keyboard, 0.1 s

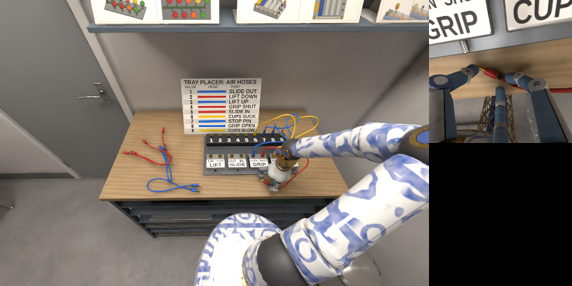R 255 706 359, -3 100 2, 79 4 -61, 40, tips 0 -49 147, 15 9 147, -15 8 146. Base. Head 0 50. Camera 735, 0 77 64, 100 0 0

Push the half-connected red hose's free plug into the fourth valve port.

> f2 s1
